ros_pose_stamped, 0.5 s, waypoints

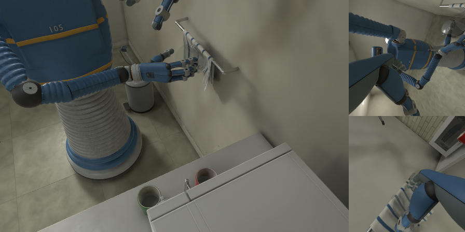R 326 509 139, -27 96 -2, 95 26 19, 145, tips 26 -11 198, 37 160 200, 7 160 200, -22 161 194. L 545 259 542, 10 -75 -66, 99 11 3, 154, tips 26 18 196, 37 -165 199, 7 -167 200, -22 -169 194. Camera 1185 45 882, -56 28 -78, 44 90 0
right_pose: {position: {x: 0.3259, y: 0.5086, z: 0.1386}, orientation: {x: -0.378, y: -0.606, z: -0.474, w: 0.514}}
right_gripper: {position: 0.1449}
right_thumb: {thumb_x: 0.0260, thumb_y: -0.0107, thumb_z: 0.1979}
right_index: {index_x: 0.0367, index_y: 0.1603, index_z: 0.1997}
right_middle: {middle_x: 0.0068, middle_y: 0.1600, middle_z: 0.2000}
right_ring: {ring_x: -0.0218, ring_y: 0.1612, ring_z: 0.1937}
left_pose: {position: {x: 0.5454, y: 0.2589, z: 0.5416}, orientation: {x: 0.613, y: 0.673, z: -0.266, w: 0.317}}
left_gripper: {position: 0.1536}
left_thumb: {thumb_x: 0.0261, thumb_y: 0.0176, thumb_z: 0.1961}
left_index: {index_x: 0.0370, index_y: -0.1654, index_z: 0.1991}
left_middle: {middle_x: 0.0068, middle_y: -0.1674, middle_z: 0.1996}
left_ring: {ring_x: -0.0223, ring_y: -0.1686, ring_z: 0.1938}

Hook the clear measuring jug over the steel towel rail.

right_pose: {position: {x: 0.3534, y: 0.4107, z: 0.1403}, orientation: {x: -0.377, y: -0.608, z: -0.475, w: 0.512}}
right_gripper: {position: 0.1536}
right_thumb: {thumb_x: 0.0266, thumb_y: -0.0170, thumb_z: 0.1967}
right_index: {index_x: 0.0367, index_y: 0.1665, index_z: 0.1986}
right_middle: {middle_x: 0.0068, middle_y: 0.1668, middle_z: 0.1998}
right_ring: {ring_x: -0.0218, ring_y: 0.1680, ring_z: 0.1937}
left_pose: {position: {x: 0.5456, y: 0.2582, z: 0.5416}, orientation: {x: 0.614, y: 0.673, z: -0.267, w: 0.314}}
left_thumb: {thumb_x: 0.0262, thumb_y: 0.0170, thumb_z: 0.1967}
left_index: {index_x: 0.0370, index_y: -0.1670, index_z: 0.1987}
left_middle: {middle_x: 0.0069, middle_y: -0.1676, middle_z: 0.1996}
left_ring: {ring_x: -0.0223, ring_y: -0.1687, ring_z: 0.1938}
